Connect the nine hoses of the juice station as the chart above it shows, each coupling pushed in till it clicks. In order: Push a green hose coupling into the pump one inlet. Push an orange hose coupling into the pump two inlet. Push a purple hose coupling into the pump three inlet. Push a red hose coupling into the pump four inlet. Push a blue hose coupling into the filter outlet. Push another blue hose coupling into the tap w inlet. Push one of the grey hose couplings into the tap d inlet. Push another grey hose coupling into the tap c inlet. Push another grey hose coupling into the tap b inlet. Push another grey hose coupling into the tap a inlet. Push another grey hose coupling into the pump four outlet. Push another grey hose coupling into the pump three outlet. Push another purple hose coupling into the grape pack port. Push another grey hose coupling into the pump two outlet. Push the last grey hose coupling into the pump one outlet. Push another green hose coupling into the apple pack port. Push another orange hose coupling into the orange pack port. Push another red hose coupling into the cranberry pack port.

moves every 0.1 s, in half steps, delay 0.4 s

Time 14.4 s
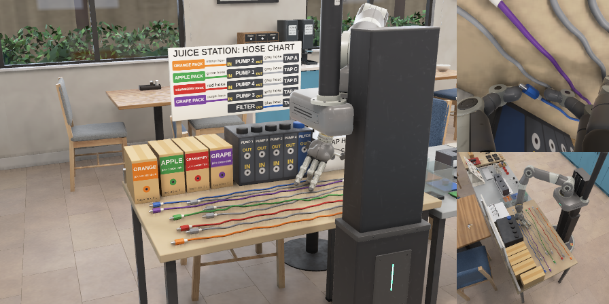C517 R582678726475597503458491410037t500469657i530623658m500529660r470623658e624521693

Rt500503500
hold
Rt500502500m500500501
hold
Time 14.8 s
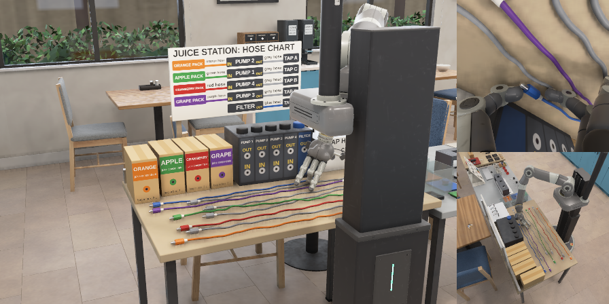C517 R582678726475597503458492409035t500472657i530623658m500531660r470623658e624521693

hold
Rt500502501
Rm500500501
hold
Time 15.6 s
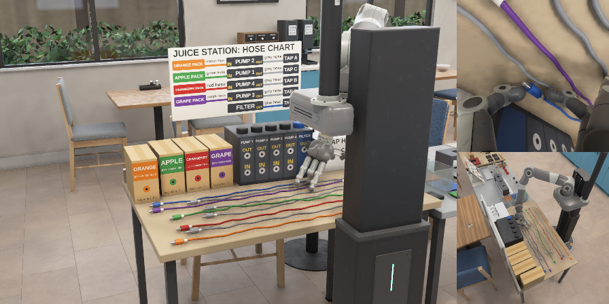C517 R583678726475597503458492409032t500476658i530623658m500531659r470623658e624521693

Rt500503498i500499501m500489497r500499501
Rt500509495i500495504m500480492r500495504
Rt500514493i500492507m500474488r500492507
Rt500514493i500491507m500479490r500492506
Rt500512495i500493506m500483493r500492506
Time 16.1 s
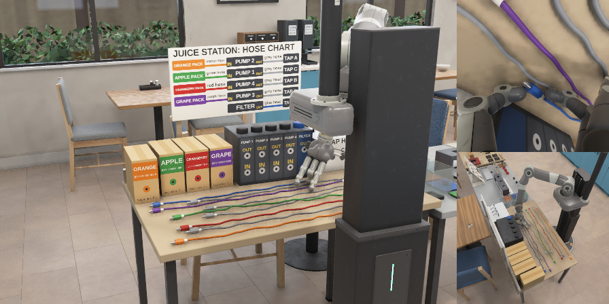C517 R582678726475597503458492409031t500477657i530623658m500531659r470623658e624521693

Rt500513495i500492506m500482492r500492506
Rt500514494m500480490r500492505
Rt500515493i500492506m500479489
Rm500478488
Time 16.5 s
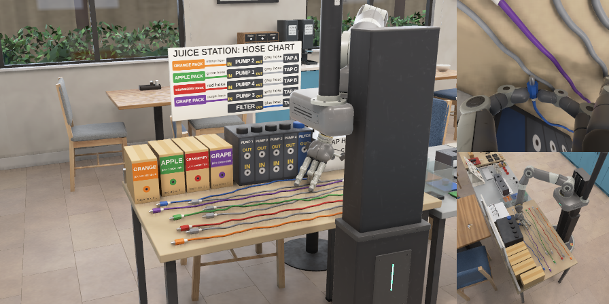C517 R582679726475597502458491410011t500483654i530622659m500518655r470615665e624522693

Rt500515492i500492506m500477487r500495503
Rm500476486r500494503
hold
hold
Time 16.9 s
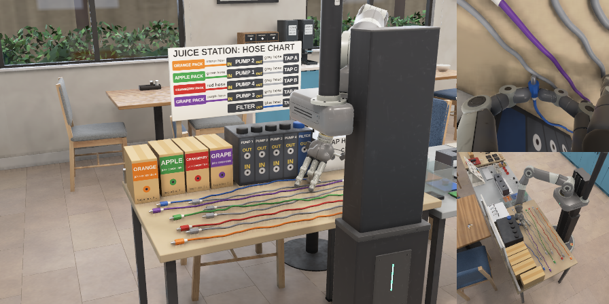C517 R582678726475597502458491410009t500486655i530621660m500518658r470606671e624522693

R500498500r500496502
R502488498
R502470494504502500500t500515492i500492506m500475486r500496502
R501452488i500492505m500475485
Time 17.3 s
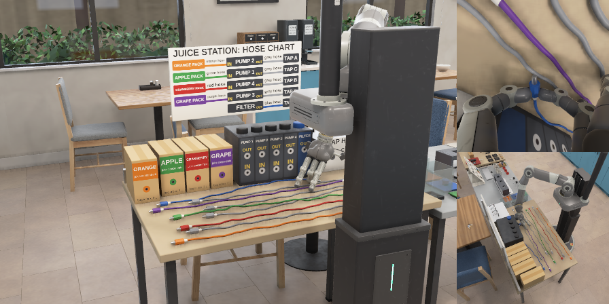C517 R582678726475597502458490410009t500486656i530620661m500519658r470600674e624522693

R496438478500508498500t500512493i500492505m500479488r500497501
R490428467498514498500t500509495i500492505m500484491r500496501
R483420457498520496500t500507496i500492505m500487493
R480416446498524496500t500509495i500492505m500484492r500499500
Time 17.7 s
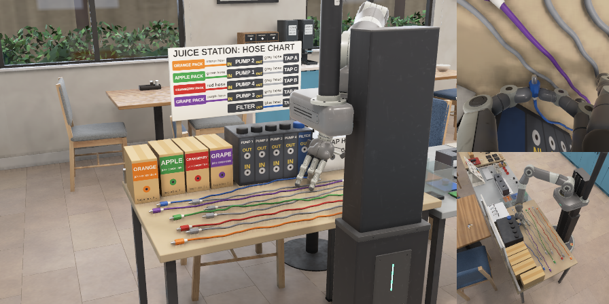C517 R583675725475597503458491410009t500486656i530614666m500519659r470596676e624518692

R476412440498526496500t500510494i500491504m500482490r500501500
R474416436496528496500t500512493i500494503m500479488r500502499
R468426440494530496500t500514492i500496502m500477486
R460438445494530496500t500515491i500498501m500475484r500501499
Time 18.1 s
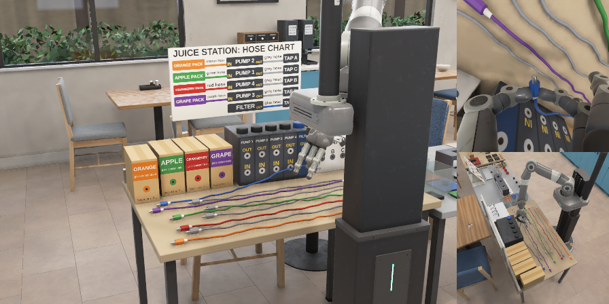C517 R581660719477597505449492415009t500487657i530604672m500519659r470592677e619500688

R453456451496532498500
R447474450496534498500m500474484r500501500
R439488452496534498500
R431494453496534500500
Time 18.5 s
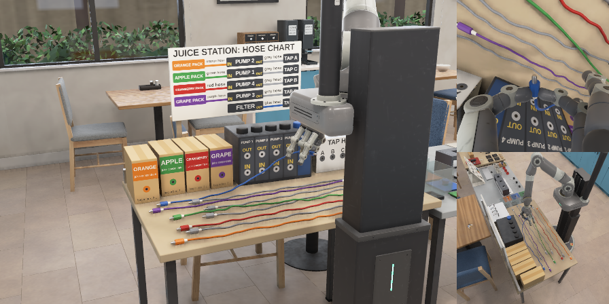C517 R575641705481598508431493428008t500487657i530596676m500519660r470593677e606479678

R431496455496536500500
R433494455496536498500
R433496453496534500500e420492466
R433496453496534500500e430494465
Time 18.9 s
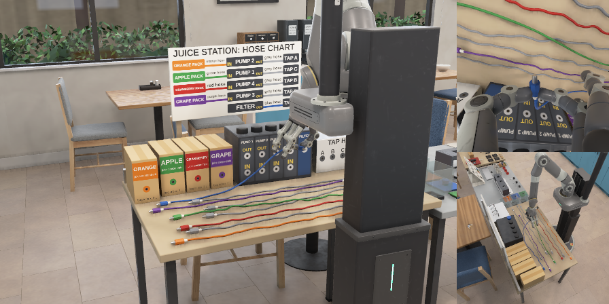C517 R561634693486598510413493452008t500487657i530594676m500519660r470595676e584470670

R437496454496536500500
R437496452496536500500
R435496449496536500500
R437496452498534502500
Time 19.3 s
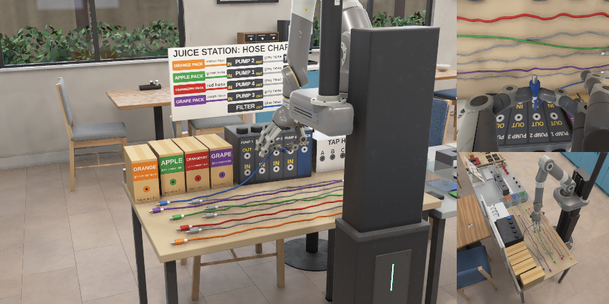C517 R546633683489599511403492478008t500487657i530594676m500519660r470594676e566468662

R439498456498532502500
R441500462498532502500
R436510467498532502500
R430522471498534502500
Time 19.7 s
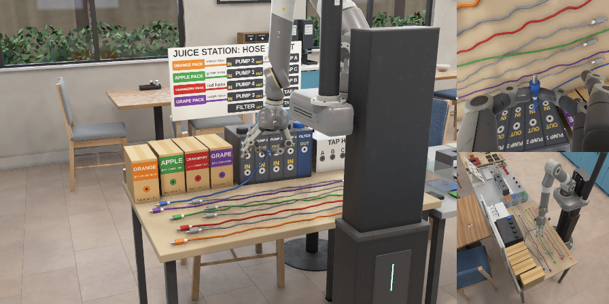C517 R534633674492599511400492503008t500487657i530594676m500519660r470594676e553467654

R423532477498536502500
R419538478498536502500e411552422
R417544480500534504500e417560420
R415546484500534504500e425568421
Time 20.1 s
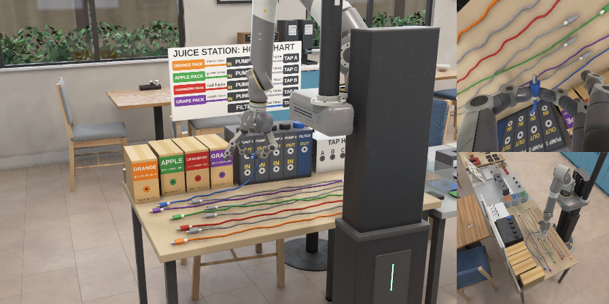C517 R520633665494599511405491528008t500487657i530594676m500519660r470594676e539469640

R419546484500536504500e437570423
R421544482500536506500e447572424
R423544481502536506500e455574427
R423542483502536504500
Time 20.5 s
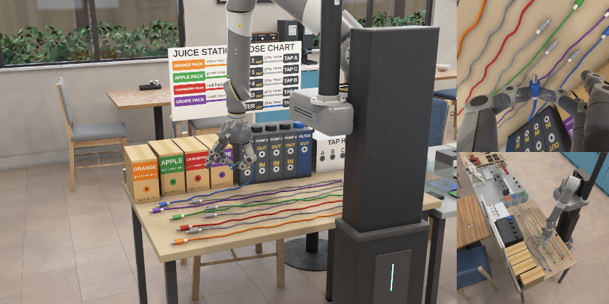C517 R500643660495599511418490557008t500487657i530594676m500519660r470594676e515484618

R425544485502534504500
R427546487502532506500
R433548489502530506500
R436552492502528506500
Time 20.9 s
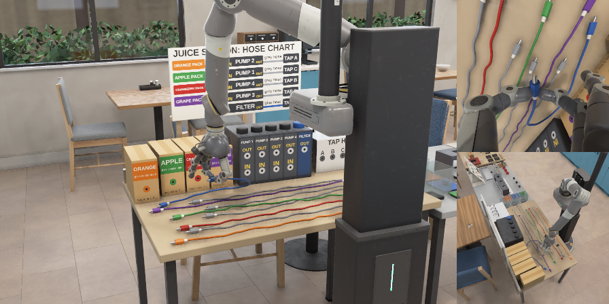C517 R483653656496599512438488578008t500487657i530594676m500519660r470594676e504502600

R446554494502524506500
R458554501502518504500
R472544504502512504500e494556494
R482534503502506504500
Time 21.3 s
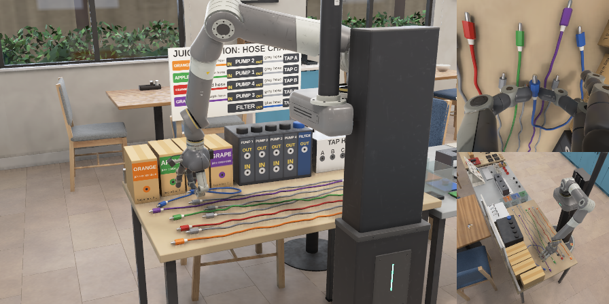C517 R469662653497599514457486589008t500487657i530594676m500519660r470594676e500515592

R490522501
R498512502500502502500t500513492i500499500m500477486r500499500
R500506502t500511494i500496502m500481490r500496501
Rt500508496m500485493
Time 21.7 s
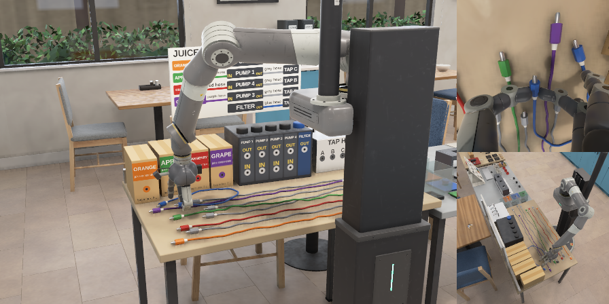C517 R459675653497599515472485595008t500487657i530594676m500519660r470594676e498533589

Rt500510494i500498501m500483490r500499500
Rt500512493i500499500m500480488r500502500
Rt500514491m500477486r500503499
Rt500516490i500500499m500474484
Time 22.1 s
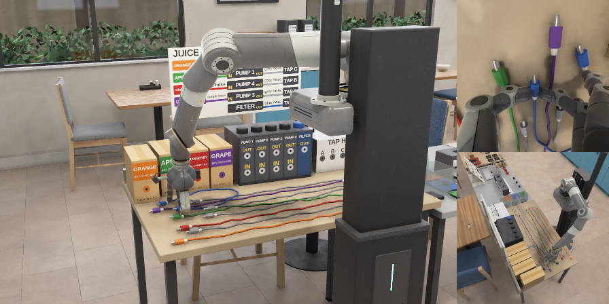C517 R458677653496599515473484595008t500487657i530594677m500519660r470592677e497535589

Rm500473483
Rr500501500
Rt500516489i500500501
hold
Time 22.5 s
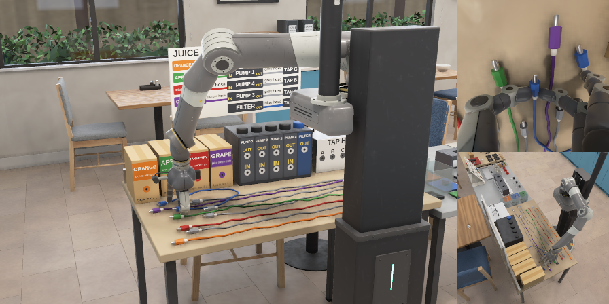C517 R457677653495599516473484595008t500487657i530594676m500519660r470593677e497535589

hold
hold
Rt500517489
Rt500513491i500503498m500477486r500505498
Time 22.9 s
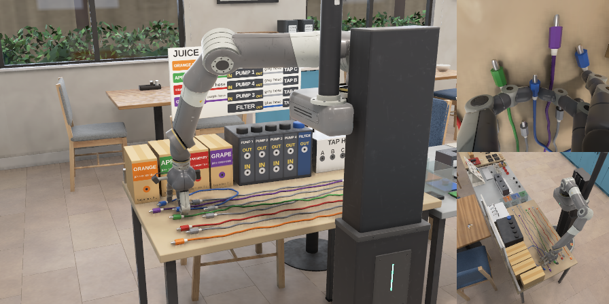C517 R458677653495599516473484595007t500487658i530595675m500518660r470594676e497535589

Rt500501497i500511494m500490494r500517491
Rt500490501i500525484m500502499r500522486
Rt500488500i500521487m500506500r500518488
Rt500488501i500515489m500508502r500515488
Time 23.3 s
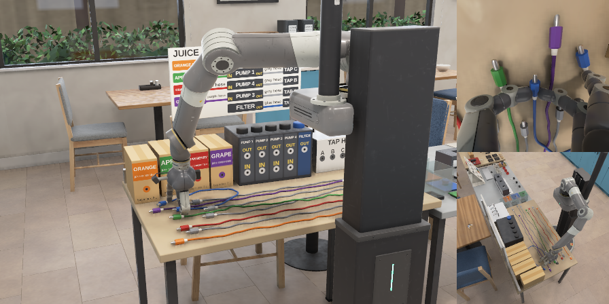C517 R458677653495599516473484595007t500487658i530596676m500518660r470594677e497535589

Rt500490500i500508494m500505501r500510492
Rt500492501m500502501
Rt500495500
Rt500498500
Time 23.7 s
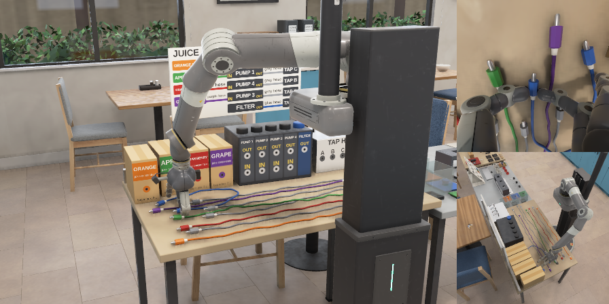C517 R458677653496599515473484595015t500480658i530617663m500519659r470615665e497535590

Rt500501500
hold
Rt500502501
Rt500503500
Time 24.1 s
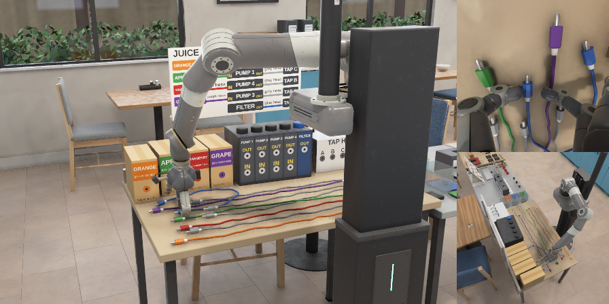C517 R458677653496599515473484595030t500470658i530624657m500524660r470625657e497535590

hold
Rt500503500
Rt500502500
Rt500501500
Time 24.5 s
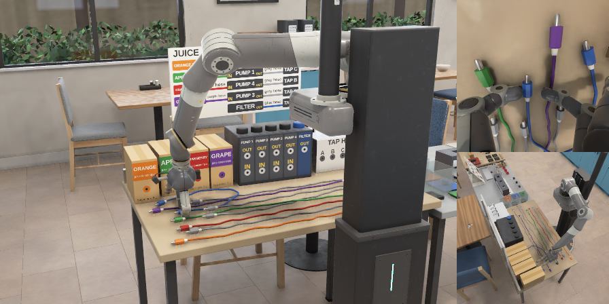C517 R458677653496599515473484595029t500471658i530624657m500524660r470625657e497535590

hold
hold
R502494498
R504486494
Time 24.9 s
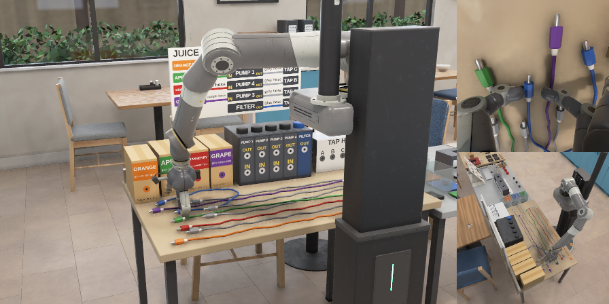C517 R458677653496599515473484595027t500474658i530624657m500524660r470625657e497535590

R508474497
R514462501t500501500m500498500
R526450506500502498500t500501499i500499500m500497499r500499501
R541442511t500501500i500500499m500499500r500500501
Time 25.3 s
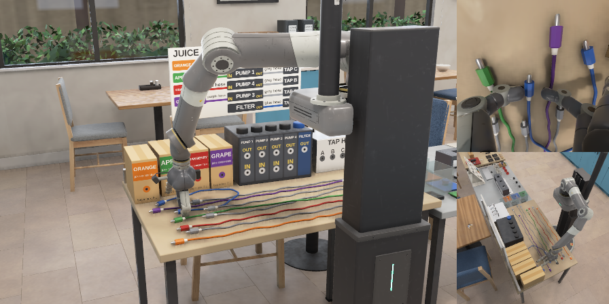C517 R458676653496599515473484595026t500474658i530624657m500524660r470625657e497534589

R561442518498502498500t500502499i500500501m500497499r500499501e511432509
R579446524498504498500t500501500i500502499m500499500r500499500e515428519
R588450526498504498500t500501499i500500501m500497499e516430527
R592452526498504496500t500501500i500500501m500501500r500504496
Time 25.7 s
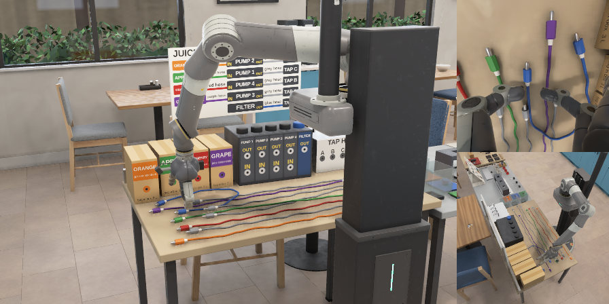C517 R464665654496599516473484595024t500475658i530623658m500522660r470625657e499522589

R592456526498504496500r500503497
R592458526498504496500r500503497
R594458527498504496500i500501499r500503497
R595460525498504496500r500503497e525448538
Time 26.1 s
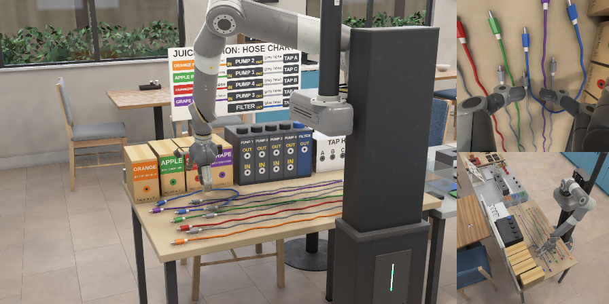C517 R480655659497599515475485596021t500476657i530625657m500520659r470620661e502509593

R597466525498506496500r500503497e525456538
R597472525498506496500r500503497e527462546
R599480525496504496500r500503497e526468554
R602490525496504496500e522478560
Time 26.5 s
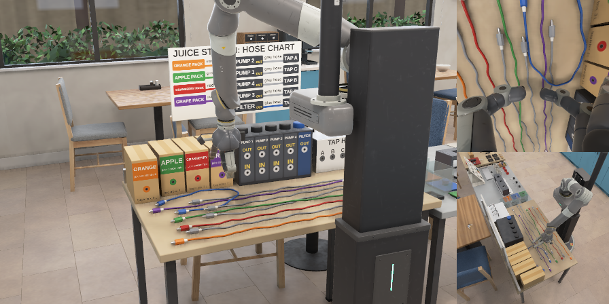C517 R503644665500599514478486597022t500476658i530623658m500522660r470619662e509491605

R604496525498506496500r500505496e520488560
R604500525498506496500e516498557
R604500525498506496500r500506495e512506555
R607500523498506496500r500505496e508512555
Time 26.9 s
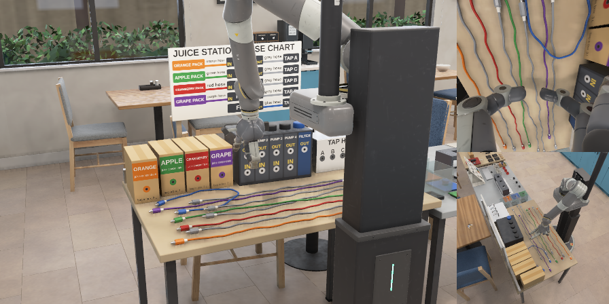C517 R522640670502599512481488597022t500476658i530623658m500522660r470616664e514485613

R606500525498504496500r500504496
R604502529498504498500
R604502529498506498500
R606500527498506496500
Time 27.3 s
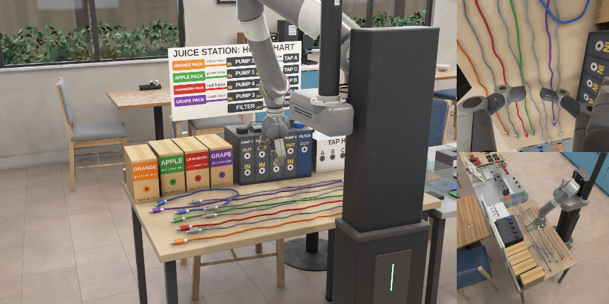C517 R545640675505599511485490598022t500476658i530623658m500522660r470621660e518484626

R604500527498506496500
R602500527498504496500
R600506527498504498500
R597512525498504498500
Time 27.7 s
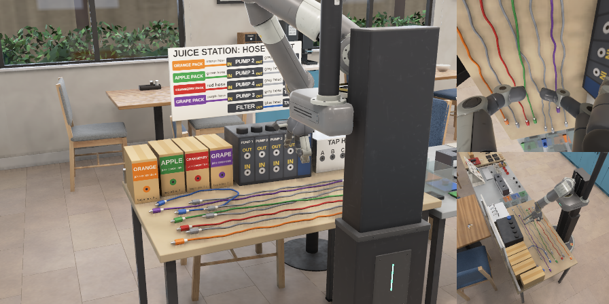C517 R569640681507599509489492599022t500476658i530623658m500522660r470624657e520488641

R591520522500504498500
R585526518500504498500
R581532518
R577534519500502498500
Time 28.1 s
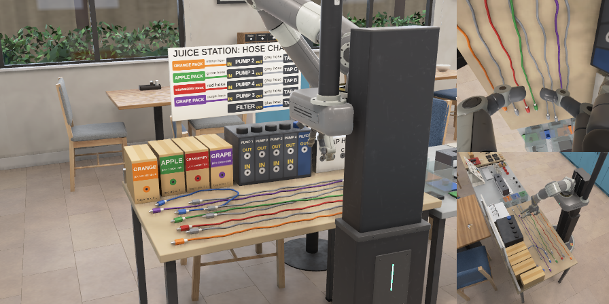C517 R592641687509599507492494599022t500476658i530623658m500522660r470624657e528494657

R577536519
R577538519500502498500
R577538519
R575538521500502498500
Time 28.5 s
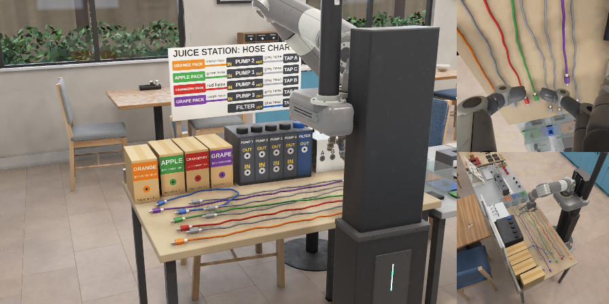C517 R612648692510599506494495600022t500476658i530623658m500522660r470624657e540507676

R565532519
R551526512500502498500
R536518506
R522510506
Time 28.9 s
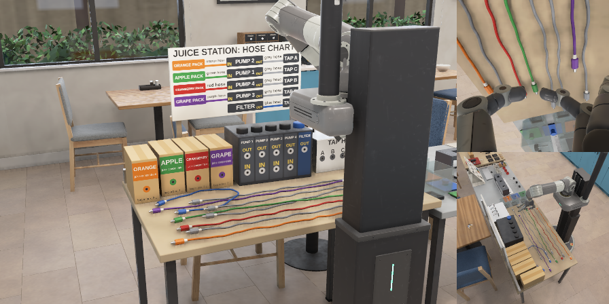C517 R629657696511599505495495600022t500476658i530623658m500522660r470624657e552519687

R510504505
hold
hold
R498514500
